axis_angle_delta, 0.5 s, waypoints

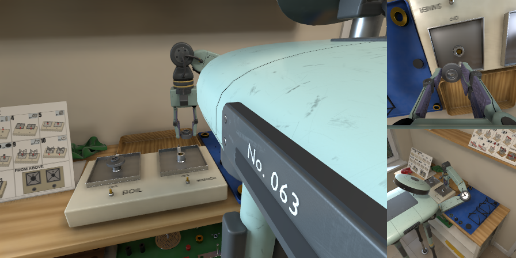R 580 167 161, 1 0 -100, 13 99 0, 42. Base. Camera -74 233 443, 91 -13 -39, -15 -99 -4

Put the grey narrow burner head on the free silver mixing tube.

position: -3.3 2.6 -2.0; rotation: -0.02 0.05 1.00 10.3; gripper: 3.8
base: 0.0 0.0 0.0
